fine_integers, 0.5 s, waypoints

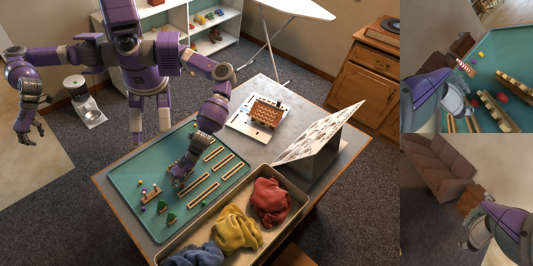R 458 -367 1002, 0 0 -100, 90 -43 0, 34, tips 15 22 125, 24 71 126, 6 71 125, -10 40 66. L 597 242 866, 16 6 -98, -52 85 -3, 29, tips 15 -25 124, 24 -69 125, 6 -69 125, -10 -40 66. Base. Camera 1143 317 1816, -65 1 -76, 1 100 -1
45780,-36731,100206,-26514,-16800,-29,3353,1519,2222,12485,2372,7062,12591,608,7090,12549,-982,4034,6620,59716,24160,86594,-8132,28523,250,2900,1508,-2483,12408,2415,-6869,12532,593,-6897,12523,-995,-4034,6597,0,0,0

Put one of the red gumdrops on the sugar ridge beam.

45782,-36702,100142,-26513,-16800,-25,3374,1532,2221,12487,2370,7067,12589,605,7076,12545,-983,4029,6555,59580,24455,84193,-8008,28558,239,2906,1522,-2511,12409,2413,-6872,12530,591,-6901,12520,-994,-4036,6621,-9,13,4
